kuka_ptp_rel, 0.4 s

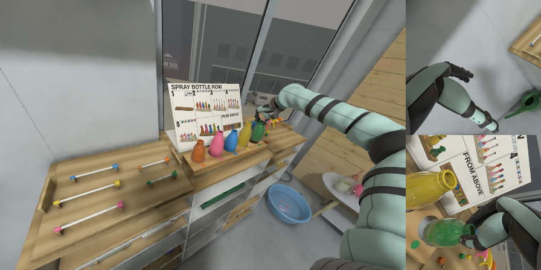R joints 122 104 -107 75 109 -61 5, 566 -628 148, 1 -38 -93, 100 3 -1, 19, tips 13 22 104, 17 53 105, 4 54 105. L joints 34 112 34 103 150 -122 74, 411 372 336, 0 0 -100, -100 0 0, 81, tips 13 10 103, 18 -89 104, 3 -90 105. Torso joints 131. Base. Head -31 19. Camera 225 -49 415, 68 -49 -55, -50 -85 15

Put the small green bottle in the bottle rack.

R: PTP_REL {A1 -0.71, A2 -0.24, A3 -0.27, A4 1.30, A5 -1.28, A6 1.18, A7 1.55}
R: GRIP(4.5)
